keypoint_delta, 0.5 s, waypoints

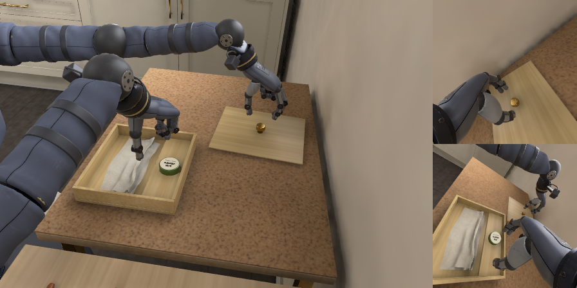R -113 434 566, 0 100 0, 48 -1 88, 67, tips 15 5 125, 23 88 126, 6 88 126, -10 40 66, -21 39 60. L 145 485 785, 0 100 0, -99 0 14, 52, tips 15 -14 125, 24 -81 125, 6 -81 125, -10 -41 66, -21 -39 60. Base. Camera 557, 3 61 80, 100 -5 0

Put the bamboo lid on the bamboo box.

R449472413474499520526500477t500500500i500501500m500500500r500500500l501501500 L501525500499500499499499499t500500500i500500500m500500500r500500500l500500501 B500500500
